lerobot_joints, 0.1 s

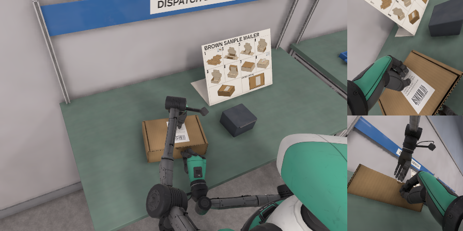R joints 18 10 -65 94 100 87 -80, 476 -18 932, 84 -24 -48, 40 -33 86, 0, tips 16 43 123, 24 50 125, 7 49 125, -10 43 56, -22 42 51. L joints 61 -1 -42 64 39 -78 -5, 588 -69 979, -7 6 -100, -70 71 9, 15, tips 15 -34 124, 22 -69 128, 4 -60 125, -13 -59 122, -28 -61 109. Torso joints 312. Base. Camera 30 397 1834, 53 -41 -74, -54 -84 7
{"right_j1.pos": 18.4, "right_j2.pos": 9.6, "right_j3.pos": -64.8, "right_j4.pos": 93.6, "right_j5.pos": 100.1, "right_j6.pos": 87.1, "right_j7.pos": -80.2, "right_grip.pos": 0, "right_thumb_x.pos": 15.7, "right_thumb_y.pos": 43.2, "right_thumb_z.pos": 123.3, "right_index_x.pos": 23.5, "right_index_y.pos": 49.9, "right_index_z.pos": 125.4, "right_middle_x.pos": 7.0, "right_middle_y.pos": 48.8, "right_middle_z.pos": 124.5, "right_ring_x.pos": -10.2, "right_ring_y.pos": 42.7, "right_ring_z.pos": 55.8, "right_little_x.pos": -21.8, "right_little_y.pos": 42.3, "right_little_z.pos": 51.1, "left_j1.pos": 61.2, "left_j2.pos": -1.1, "left_j3.pos": -42.1, "left_j4.pos": 63.6, "left_j5.pos": 39.5, "left_j6.pos": -77.6, "left_j7.pos": -5.0, "left_grip.pos": 16, "left_thumb_x.pos": 15.3, "left_thumb_y.pos": -34.1, "left_thumb_z.pos": 124.3, "left_index_x.pos": 21.7, "left_index_y.pos": -68.9, "left_index_z.pos": 127.8, "left_middle_x.pos": 3.8, "left_middle_y.pos": -59.7, "left_middle_z.pos": 125.4, "left_ring_x.pos": -12.8, "left_ring_y.pos": -59.4, "left_ring_z.pos": 121.7, "left_little_x.pos": -27.7, "left_little_y.pos": -61.3, "left_little_z.pos": 108.8, "t1.pos": 311.7, "forward.pos": 0.0, "left.pos": 0.0, "turn_left.pos": 0.0}

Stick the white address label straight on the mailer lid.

{"right_j1.pos": 18.5, "right_j2.pos": 9.5, "right_j3.pos": -64.7, "right_j4.pos": 93.4, "right_j5.pos": 100.2, "right_j6.pos": 87.0, "right_j7.pos": -80.2, "right_grip.pos": 0, "right_thumb_x.pos": 17.2, "right_thumb_y.pos": 58.1, "right_thumb_z.pos": 117.2, "right_index_x.pos": 21.3, "right_index_y.pos": 42.0, "right_index_z.pos": 122.2, "right_middle_x.pos": 5.3, "right_middle_y.pos": 42.3, "right_middle_z.pos": 120.4, "right_ring_x.pos": -10.3, "right_ring_y.pos": 42.9, "right_ring_z.pos": 55.5, "right_little_x.pos": -21.2, "right_little_y.pos": 41.4, "right_little_z.pos": 51.6, "left_j1.pos": 60.2, "left_j2.pos": -0.3, "left_j3.pos": -42.4, "left_j4.pos": 64.5, "left_j5.pos": 39.4, "left_j6.pos": -78.6, "left_j7.pos": -4.9, "left_grip.pos": 12, "left_thumb_x.pos": 15.4, "left_thumb_y.pos": -34.8, "left_thumb_z.pos": 124.8, "left_index_x.pos": 21.2, "left_index_y.pos": -59.8, "left_index_z.pos": 126.3, "left_middle_x.pos": 3.8, "left_middle_y.pos": -60.0, "left_middle_z.pos": 125.3, "left_ring_x.pos": -12.7, "left_ring_y.pos": -59.5, "left_ring_z.pos": 121.6, "left_little_x.pos": -27.7, "left_little_y.pos": -61.4, "left_little_z.pos": 108.8, "t1.pos": 311.3, "forward.pos": -0.1, "left.pos": 0.1, "turn_left.pos": 0.0}
